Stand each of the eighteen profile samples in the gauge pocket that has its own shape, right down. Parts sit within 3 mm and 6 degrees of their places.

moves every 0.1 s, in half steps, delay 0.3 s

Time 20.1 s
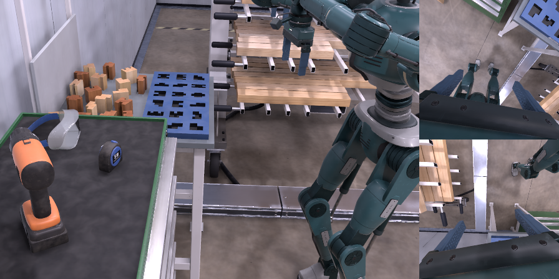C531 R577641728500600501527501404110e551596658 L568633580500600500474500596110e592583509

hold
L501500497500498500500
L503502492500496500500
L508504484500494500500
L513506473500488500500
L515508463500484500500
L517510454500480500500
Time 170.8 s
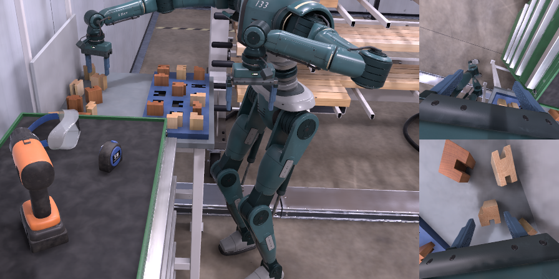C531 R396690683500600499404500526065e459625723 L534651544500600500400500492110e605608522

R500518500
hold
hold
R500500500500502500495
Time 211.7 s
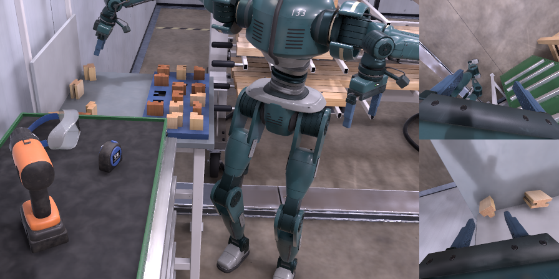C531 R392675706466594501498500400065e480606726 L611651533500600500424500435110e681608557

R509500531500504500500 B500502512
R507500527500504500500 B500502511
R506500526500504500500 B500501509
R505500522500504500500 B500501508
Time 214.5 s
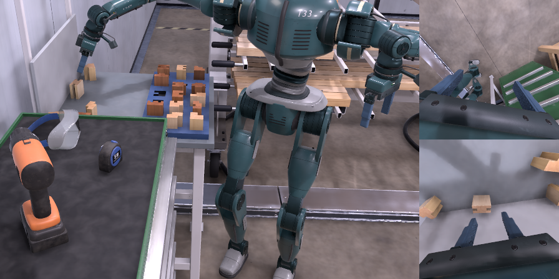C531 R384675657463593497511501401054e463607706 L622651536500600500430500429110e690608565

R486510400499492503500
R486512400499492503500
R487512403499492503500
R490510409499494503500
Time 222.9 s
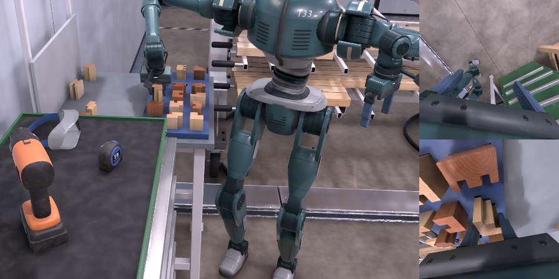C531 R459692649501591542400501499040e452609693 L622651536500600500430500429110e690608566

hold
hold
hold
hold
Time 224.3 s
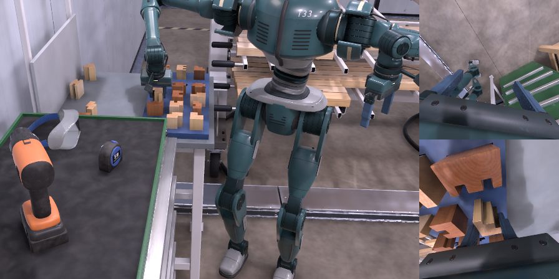C531 R459696649500591542400501499040e451610691 L622651536500600500430500429110e690608566

hold
R500502500500500500515
R500502500500500500512
R500502500
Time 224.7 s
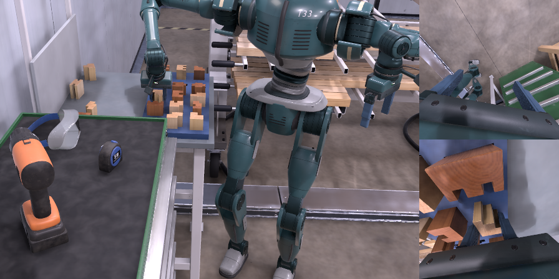C531 R459697649500591542400501499040e451610690 L622651536500600500430500429110e690608566

hold
hold
hold
R499480498
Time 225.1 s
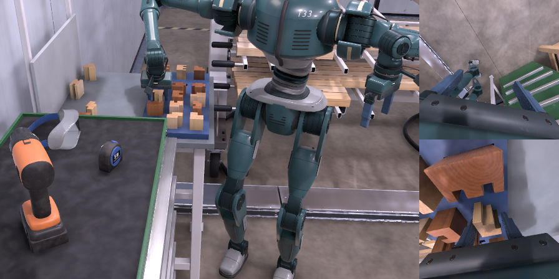C531 R459698649500591542400501499052e451610690 L622651536500600500430500429110e690608566

R497458499
R498442501
R497438503500506500500e520498533
R491456510500518500500
R485480515500530500503
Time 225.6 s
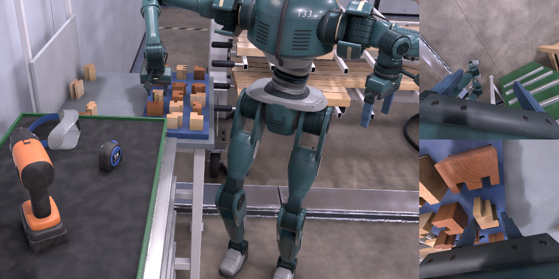C531 R458692649500591542400501499052e452609692 L622651536500600500430500429110e690608566

R481494517500536500500
R481496517500538500500
R482496519500538500500
R482496519500536500500
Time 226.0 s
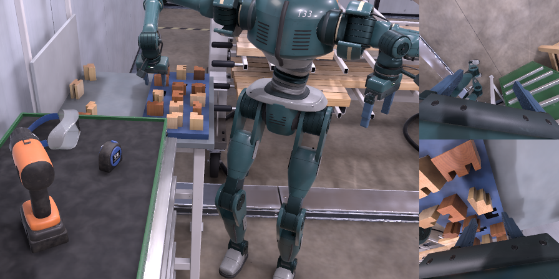C531 R456684651507591541401501515055e456608699 L622651536500600500430500429110e690609566

R482498519500536500500e515504520
R483498516498536501500
R483498516498536501500
R482498514500536500503
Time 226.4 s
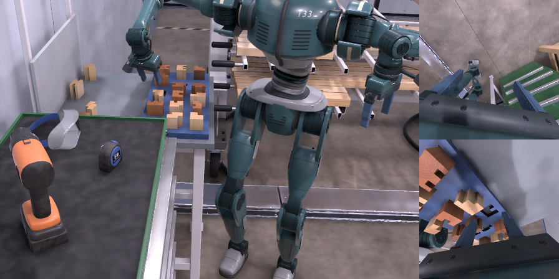C531 R452683655519591537410501543055e459607702 L622651536500600500430500429110e690609566

R482500514500536500500
R480500515501536502500
R481498517501536502500
R481498517500536500500e515506515
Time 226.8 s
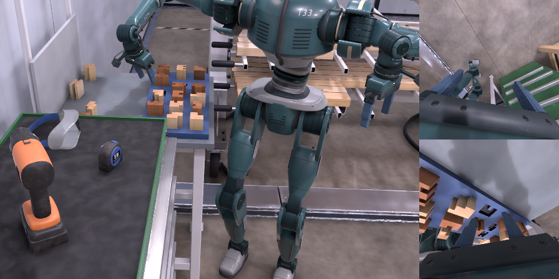C531 R448682658528591530425501566058e462608706 L622651536500600500430500429110e690608566

R481500517500536500500
R480500515500536500500
R479498513499536503500
R478498514499536503503
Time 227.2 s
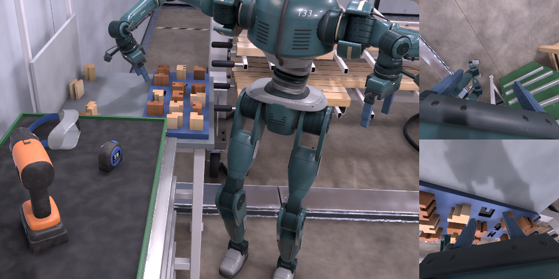C531 R443682662535591521447501585058e465608708 L622651536500600500430500429110e690608566

R478500514500536500500
R478500514500536500500e507504506
R478500516501536502500e511510511
R480498515501536502500
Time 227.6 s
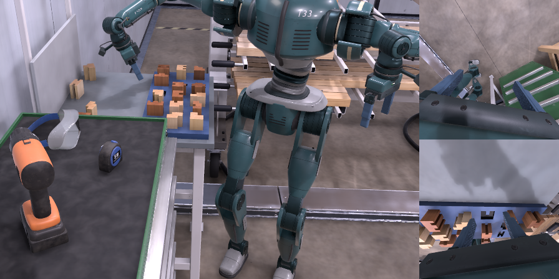C531 R438682665539592510473501596061e467608710 L622651536500600500430500429110e690608566

R480498515500536500500
R478500516500536500500
R476500515501536502500
R476500515501536502503
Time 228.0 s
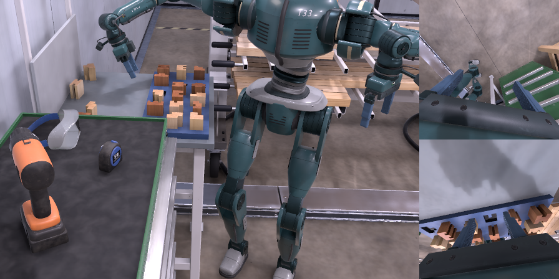C531 R434682668540592499501501600061e469609712 L622651536500600500430500429110e690608566

R477500516500536500500
R477500516500536500500e509508507
R477500516501536502500
R477498516501536502500
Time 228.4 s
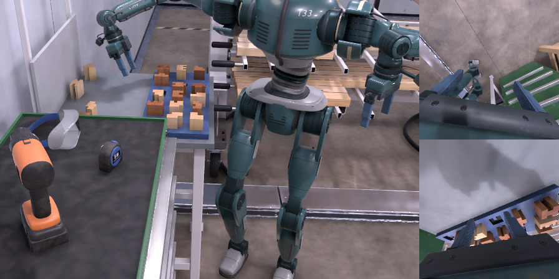C531 R428682671537592488529501596064e470609713 L622651536500600500430500429110e690608566

R478498514500536500500
R479500513500534500500
R487500510501520502500
R495500504501506502500
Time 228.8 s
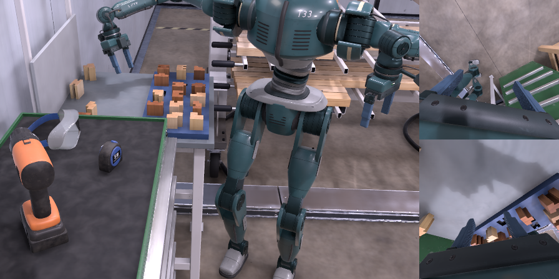C531 R423681675532592478554501584064e472610714 L622651536500600500430500429110e690609565

hold
hold
R490500506500516500500e501506502
R479500511500532500500e504506505
R476502515500536500500e505506502
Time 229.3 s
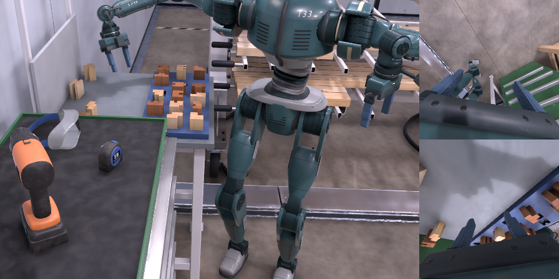C531 R421681677528593475565501576064e473610715 L622651536500600500430500429110e690609565

R476502515500536500500e506502504
R477500516500536500500e503502503
R475500517503536501500e503502503
R475500517503536501500e503502503
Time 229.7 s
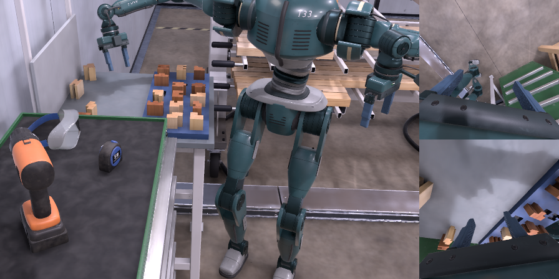C531 R417681679523593470578501563064e474611716 L622651536500600500430500429110e690608565

R472500516501536502500e503500503
R475500517500536500500e505502502
R475500519500538500500
R475502519500538500500
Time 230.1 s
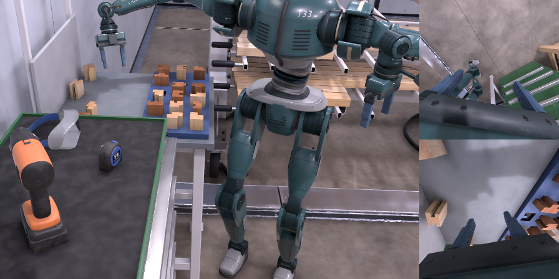C531 R411682683514593466592500539064e475611716 L622651536500600500430500429110e690609566

R477502518500536500500
R477502516503536501500
R477502516503536501500
R475502517500536500500
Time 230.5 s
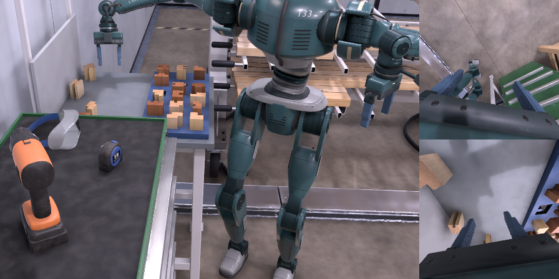C531 R406682687504593463599500511064e475611717 L622651536500600500430500429110e690608566

R473502518500536500500e498502501
R474500520500536500500e498502501
R475500519500536500500
R476502521502536499500
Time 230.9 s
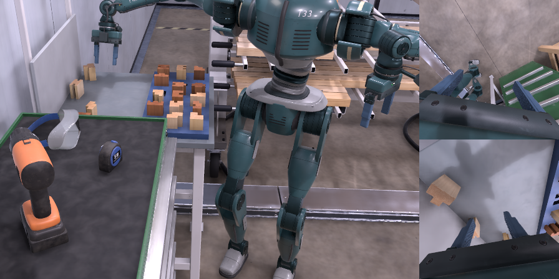C531 R400682691493593464598500483064e476610717 L622651536500600500430500429110e690608566

R475502519502536499500
R475502519503536501500e495496498
R474504522501536502500e495502498
R474504522500536500500e493496494
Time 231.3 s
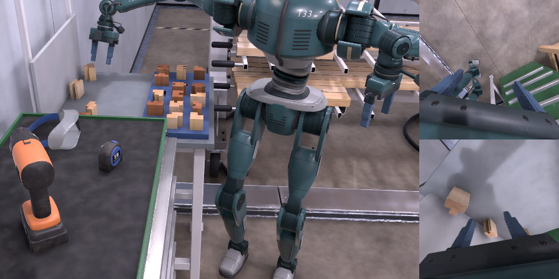C531 R395682695484593468590500456064e475610716 L622651536500600500430500429110e690608566

R475502519502536499500e491494493
R477502518502534499500
R478504520500532500500
R482504519500530500500
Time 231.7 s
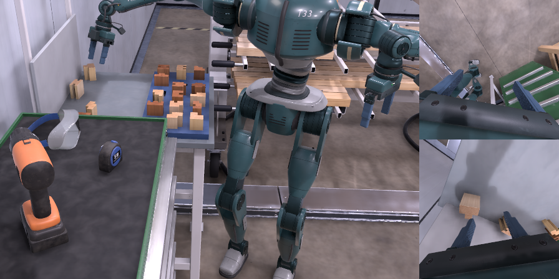C531 R389683700476594474574500433064e474609716 L622651536500600500430500429110e690608566

R483504516500528500500
R485504515500524500500
R488504514500520500500
R490504508500516500500
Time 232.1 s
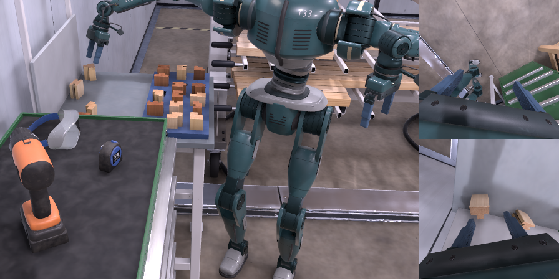C531 R384684704471594482555500416064e471608714 L622651536500600500430500429110e690608566

R490506506502514499500
R494508507502510499500
R497508503
R498506501500502500500
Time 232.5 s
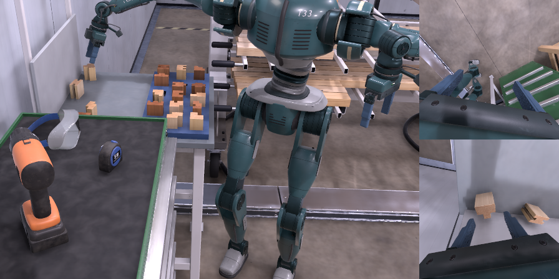C531 R381685707468594486540500408064e469607712 L622651536500600500430500429110e690608566

hold
hold
hold
R500508500
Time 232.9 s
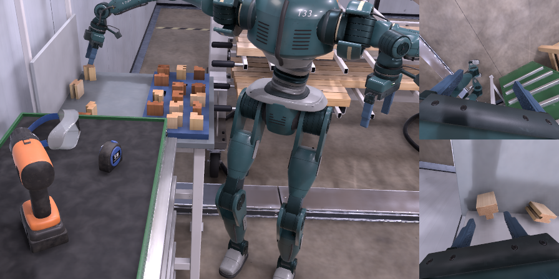C531 R380686707468594488536501407064e468608711 L622651536500600500430500429110e690608566

R499516498
R497526499
R500532500
R500530500
